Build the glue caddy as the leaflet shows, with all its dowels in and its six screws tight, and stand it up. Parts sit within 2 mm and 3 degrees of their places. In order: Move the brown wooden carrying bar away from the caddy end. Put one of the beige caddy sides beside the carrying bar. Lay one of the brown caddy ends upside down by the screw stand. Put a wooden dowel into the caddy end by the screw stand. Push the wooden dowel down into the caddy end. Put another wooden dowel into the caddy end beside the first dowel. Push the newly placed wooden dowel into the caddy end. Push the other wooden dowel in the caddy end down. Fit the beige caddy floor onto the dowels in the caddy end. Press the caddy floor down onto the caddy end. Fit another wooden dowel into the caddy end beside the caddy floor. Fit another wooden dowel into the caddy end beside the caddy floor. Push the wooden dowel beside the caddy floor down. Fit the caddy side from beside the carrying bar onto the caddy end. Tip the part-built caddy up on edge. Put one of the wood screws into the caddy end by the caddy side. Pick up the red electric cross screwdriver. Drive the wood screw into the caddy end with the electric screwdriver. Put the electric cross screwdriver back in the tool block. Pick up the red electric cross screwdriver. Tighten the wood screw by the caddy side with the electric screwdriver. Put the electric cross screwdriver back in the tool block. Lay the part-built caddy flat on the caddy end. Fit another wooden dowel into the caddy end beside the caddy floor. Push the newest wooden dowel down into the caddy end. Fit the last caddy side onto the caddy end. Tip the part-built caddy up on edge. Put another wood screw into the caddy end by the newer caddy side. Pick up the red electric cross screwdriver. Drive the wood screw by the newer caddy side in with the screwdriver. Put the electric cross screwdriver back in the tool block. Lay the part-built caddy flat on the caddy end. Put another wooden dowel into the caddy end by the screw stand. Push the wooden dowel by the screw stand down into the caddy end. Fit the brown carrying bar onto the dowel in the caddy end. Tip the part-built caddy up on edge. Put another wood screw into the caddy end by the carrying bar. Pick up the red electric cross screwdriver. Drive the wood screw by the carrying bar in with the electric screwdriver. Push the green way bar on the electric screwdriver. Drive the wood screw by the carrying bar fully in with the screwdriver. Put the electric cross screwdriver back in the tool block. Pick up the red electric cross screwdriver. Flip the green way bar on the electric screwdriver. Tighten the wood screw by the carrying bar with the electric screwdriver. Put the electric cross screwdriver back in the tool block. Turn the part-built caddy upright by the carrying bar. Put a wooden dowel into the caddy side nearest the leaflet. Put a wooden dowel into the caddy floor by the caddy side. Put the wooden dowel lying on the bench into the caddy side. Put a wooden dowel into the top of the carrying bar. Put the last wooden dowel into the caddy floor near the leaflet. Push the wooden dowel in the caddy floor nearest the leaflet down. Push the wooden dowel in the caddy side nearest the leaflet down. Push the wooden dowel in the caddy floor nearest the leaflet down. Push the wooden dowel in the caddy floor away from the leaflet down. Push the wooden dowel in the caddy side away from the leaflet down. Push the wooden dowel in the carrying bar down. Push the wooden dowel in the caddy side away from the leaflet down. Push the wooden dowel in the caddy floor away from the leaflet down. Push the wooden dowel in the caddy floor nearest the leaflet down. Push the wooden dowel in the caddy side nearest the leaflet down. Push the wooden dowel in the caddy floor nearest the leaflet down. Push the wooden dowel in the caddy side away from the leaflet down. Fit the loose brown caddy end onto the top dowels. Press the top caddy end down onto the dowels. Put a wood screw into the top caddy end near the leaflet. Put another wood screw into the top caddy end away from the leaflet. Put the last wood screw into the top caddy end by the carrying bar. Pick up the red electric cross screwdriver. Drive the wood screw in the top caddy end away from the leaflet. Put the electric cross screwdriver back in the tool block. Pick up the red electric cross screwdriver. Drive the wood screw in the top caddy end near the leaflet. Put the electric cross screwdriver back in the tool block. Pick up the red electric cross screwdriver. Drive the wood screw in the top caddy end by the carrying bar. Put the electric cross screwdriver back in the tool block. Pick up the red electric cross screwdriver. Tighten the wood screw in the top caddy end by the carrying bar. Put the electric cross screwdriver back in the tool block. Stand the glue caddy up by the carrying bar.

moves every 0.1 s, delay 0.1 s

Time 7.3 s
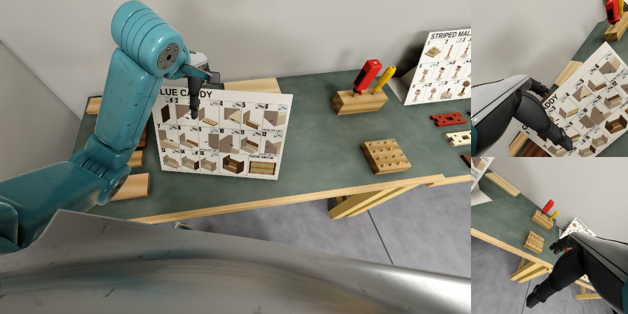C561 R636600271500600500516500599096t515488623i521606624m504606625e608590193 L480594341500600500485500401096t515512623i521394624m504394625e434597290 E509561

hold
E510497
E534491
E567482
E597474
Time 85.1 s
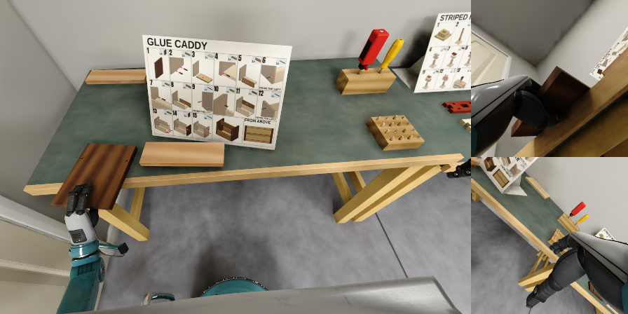C554 R619597288500600500491500600096t515488623i521606624m504606625e610582204 L393633309485500599500600500018t516470625i521437626m504437626e425611218 E495555

Lt500495500
Lt500499500m500502499
Lt501482494i499513496m500508497
Lt504466483i499524490m500514494
Lt506456473i499531485m500518492
hold
Lm501518492
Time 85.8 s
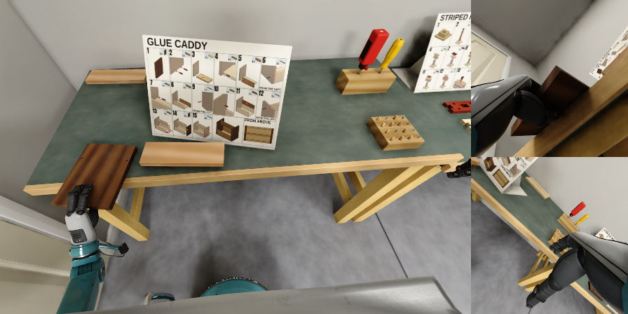C554 R619597288500600500491500600096t515488623i521606624m504606625e610582203 L393633309485500599500600500011t515463624i520438625m503437625e425611218 E495555

Li499531485
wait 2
L500496500497500500500
L500492501495500501500
L500486501493500501500
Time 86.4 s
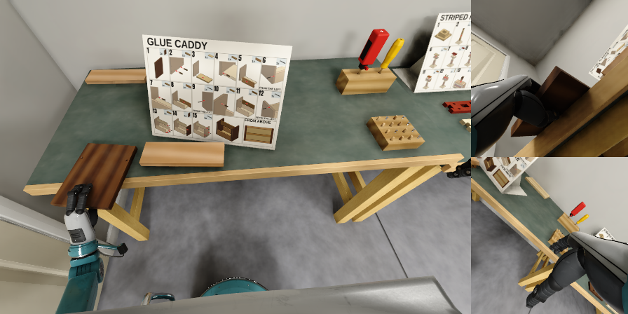C554 R619597288500600500491500600096t515488623i521606624m504606625e610582203 L393632309485504599500600496011t515464624i521439625m504438625e425610215 E495555

L499482502490500501500e496495469
L499480502489500501500e490492467
L500480503490500501500e488491471
L501482503490500500500e491492477
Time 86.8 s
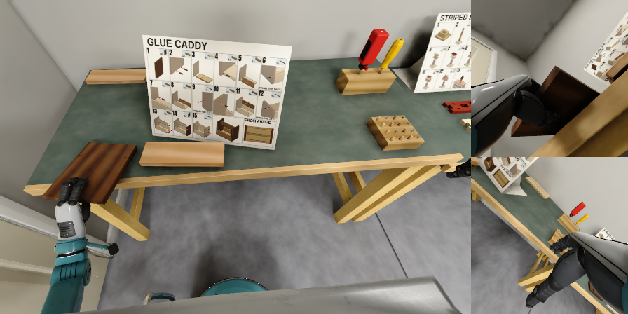C554 R619597288500600500491500600096t515488623i521606624m504606625e610582204 L393625310485519597499598481011t515464624i521439625m504438625e422608202 E495555

L501483504490500500500e493493481
L500483505490500501500
L501484505490500501500
L501486504491500501500
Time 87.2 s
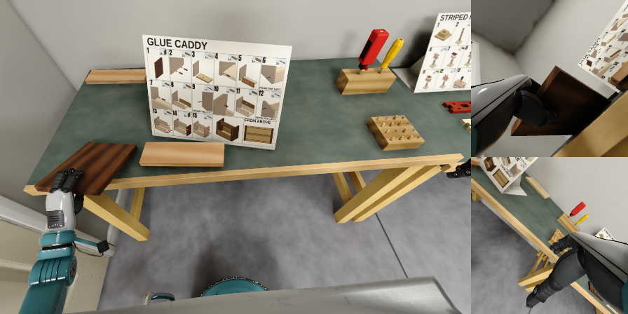C554 R619597288500600500491500600096t515488623i521606624m504606625e610582203 L393619313485534593498594465011t515464624i521439625m504438625e419605195 E495555

L501488504493500501500
L500491503496500500500
L500494502498500500500
hold
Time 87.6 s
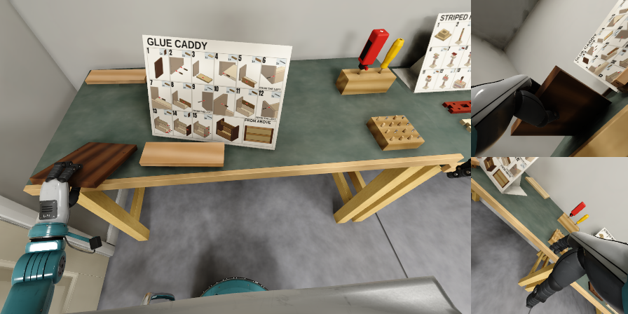C554 R619597288500600500491500600096t515488623i521606624m504606625e610582203 L393615314484541590498591458011t515464624i521439625m504438626e416603193 E495555

hold
hold
L501496502497500500500
L501491505494500500500
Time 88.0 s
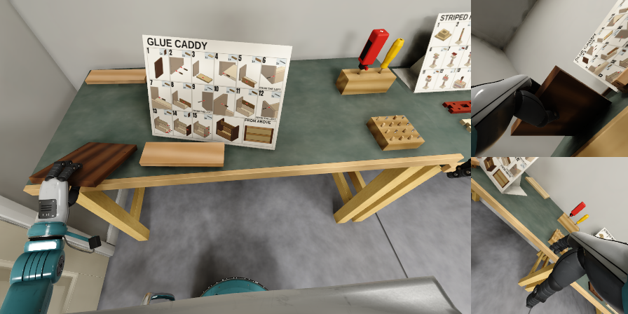C554 R619597288500600500491500600096t515488623i521606624m504606625e610582203 L393615314484543589498590456011t515464624i521439625m504438626e416603193 E495555

L501486508491500501500
L501483509488500501500
L501481511487500501500
L500482512487500501500
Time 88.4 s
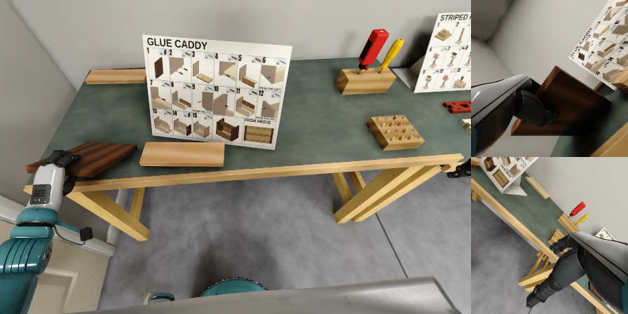C554 R619597288500600500491500600096t515488623i521606624m504606625e610582203 L394610317484555582497582443011t515464624i521439625m504438626e410601193 E495555

L501482514487500501500
L502483515487500501500
L502483515487500501500
L500483515487500501500
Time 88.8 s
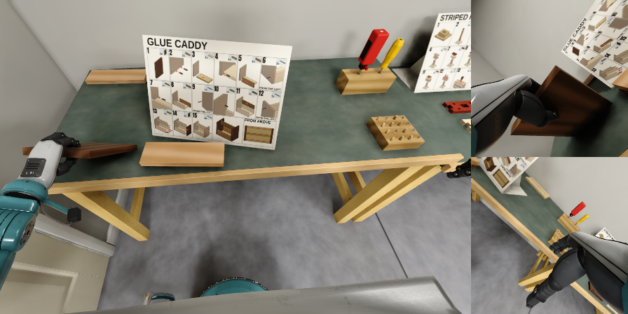C554 R619597288500600500491500600096t515488623i521606624m504606625e610582203 L394603324483572567496567426011t515464624i521439625m504438626e393595203 E495555

L500485516487500500500
L501486516487500500500
L501487517487500501500
L501487518487500501500
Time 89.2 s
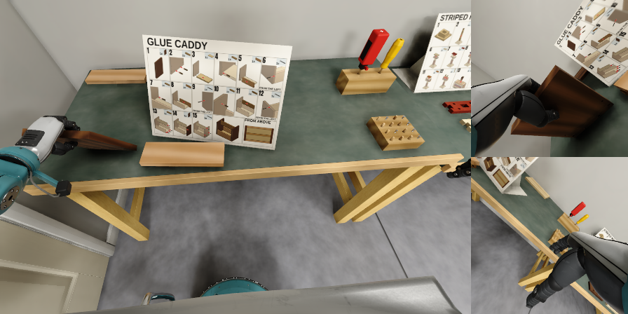C554 R619597288500600500491500600096t515488623i521606624m504606625e610582203 L394598330482584551496551414011t515464624i522438625m504438626e381587218 E495555

L501487519487500501500
L501487517487500501500
L501484509488499500500
L501482502488497500500
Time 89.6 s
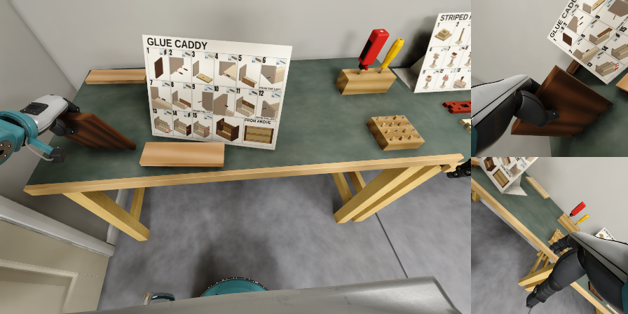C554 R619597288500600500491500600096t515488623i521606624m504606625e610582203 L395593336481593533496532406011t515464624i522438625m504438626e377580234 E495555

L501481496488495500500
L501480493488495500500i498530484m501518491
L501479492488495500500
L500479493488495500500
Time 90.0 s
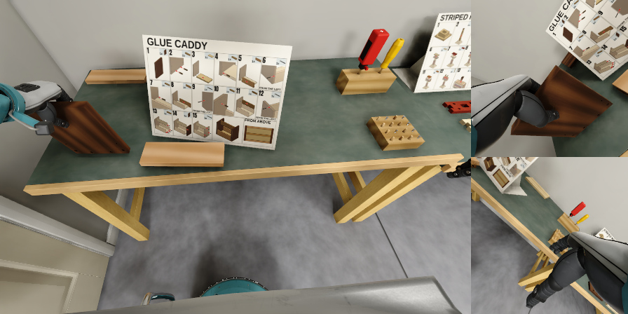C554 R619597288500600500491500600096t515488623i521606624m504606625e610582203 L395586334479596516502517401011t515464624i521438625m503438626e376576242 E495555

L500482494490495499500
L501485496492496500500
L501489498494498500500
L501492499496499500500
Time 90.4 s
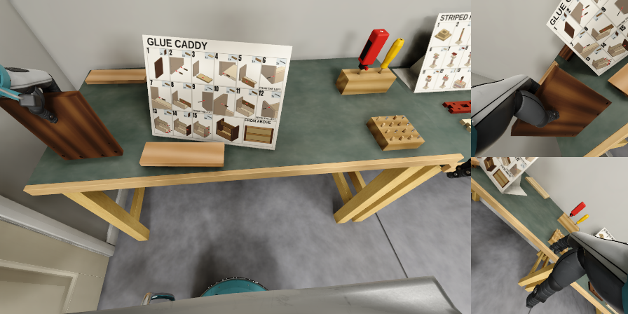C554 R619597288500600500491500600096t515488623i521606624m504606625e610582203 L395579331479598500508502400011t515464624i521438625m503438626e378570253 E495555

hold
hold
hold
B500498500
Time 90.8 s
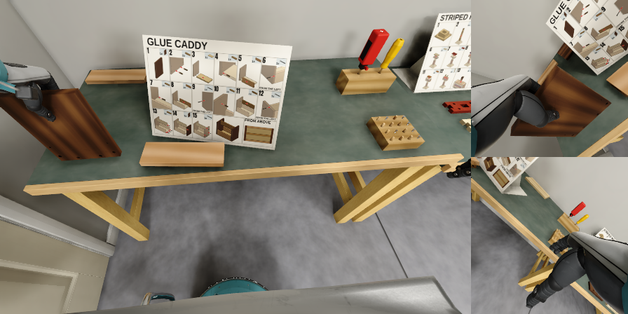C554 R619597288500600500491500600096t515488623i521606624m504606625e610582203 L395578331479598498509500400011t515464624i521438625m503438626e378570254 E495555

B500492500
B500482500
B500472500
B500464500
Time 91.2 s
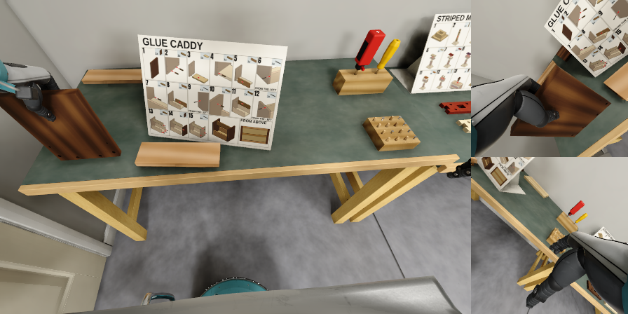C555 R625597295500600500492500600096t515488623i521606624m504606625e615583210 L402579339479598498508500400011t515464624i521438625m503438626e383570262 E495555

L502498500 B500457500
B500450500
B499444500
B499439499
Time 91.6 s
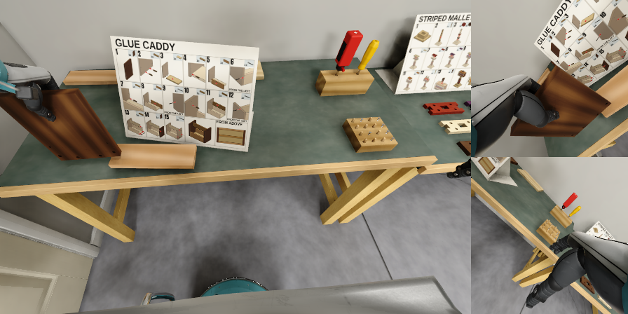C555 R628597290500600500492500600096t515488623i521606624m504606625e619582206 L405579334479598498508500400011t515464624i521438625m503438626e388570257 E495555

B500436499
B500434500
B500433500
B500434500
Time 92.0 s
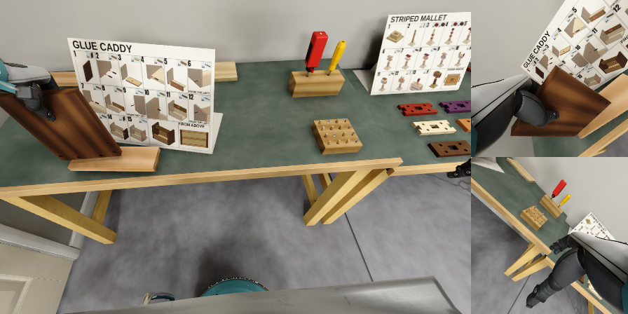C555 R630597292500600500491500600096t515488623i521606624m504606625e621582208 L406578334479598498509500400011t515464624i521438625m503438626e389570257 E495555

B500435500
B499438500
Lt506458474i499531484m502519490 B499442500
B500447500
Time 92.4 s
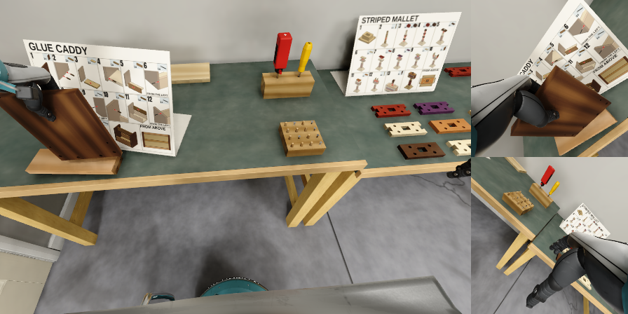C555 R628598292500600500493500600096t515488623i521606624m504606625e618584208 L405580338479598499508500400011t515464624i521438625m503438626e386571261 E495555

B500453500
B500461500
B500469499
B500478499
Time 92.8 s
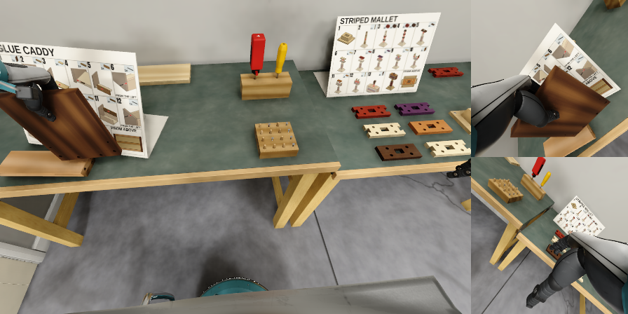C555 R625597293500600500492500600096t515488623i521606624m504606625e613582208 L401578337479598498508500400011t515464624i520438625m504438625e382570260 E495555

B500487500
hold
hold
hold
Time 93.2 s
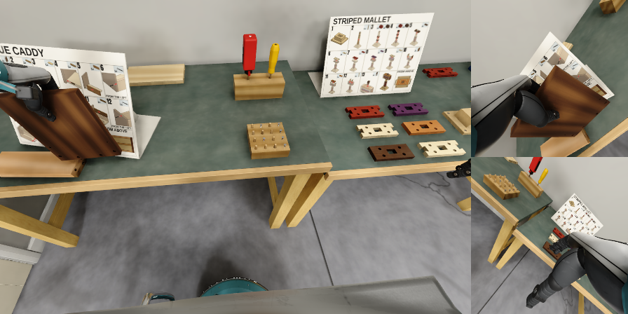C555 R618596290500600500492500600096t515488623i521606624m504606625e609582205 L395578334479598498508500400011t515464624i520438625m504438625e377569257 E495555

hold
hold
hold
hold
L508499500500503500500
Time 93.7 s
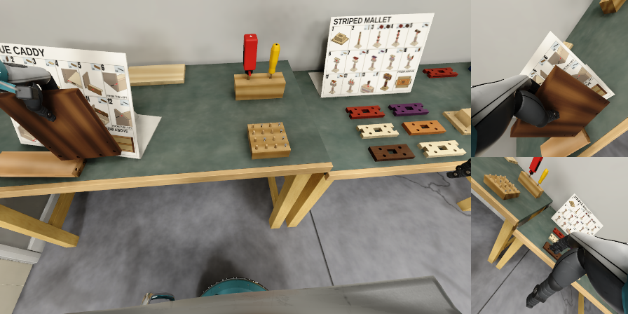C555 R621597290500600500492500600096t515488623i521606624m504606625e612583206 L398579335479598498508500400011t515464624i520438625m504438625e380570258 E495555

L518499501501507500500
L528499503501510500500
L535500504501513499500
L537500504501515499500
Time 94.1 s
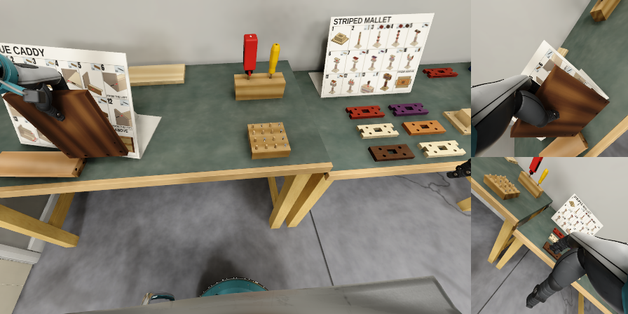C555 R621597290500600500492500600096t515488623i521606624m504606625e612583206 L406579336479598502497501400011t516464624i520438625m504438625e383572261 E495555

L536500504501515499500t505458475m501518491
L537499504501515500500
L538498504501514500500
L538498504501514499500
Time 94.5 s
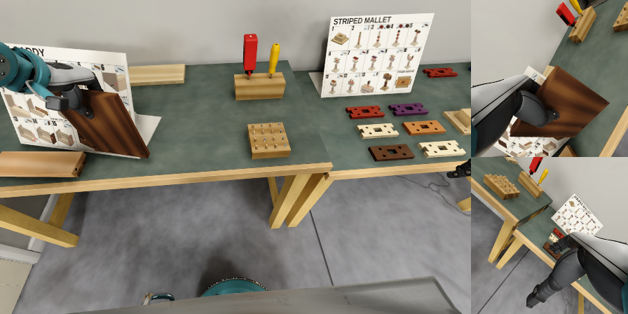C555 R621597290500600500492500600096t515488623i521606624m504606625e612583206 L422580338481598507475502403011t515464624i520438625m504438625e388574266 E495555

L537497504501515499500
L536499504501515499500
L534500503501515499500
L529501502502514500500
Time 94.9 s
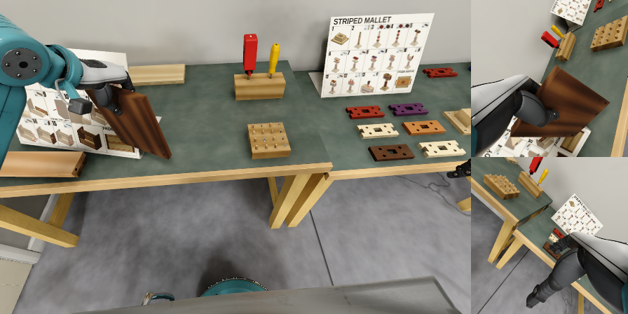C555 R621597290500600500492500600096t515488623i521606624m504606625e612583206 L436579339483598512457504410011t515464624i520438625m504438625e393575271 E495555

L524502501503514501500
L519502501503515501500
L517501500502515501500
L516501500503514501500
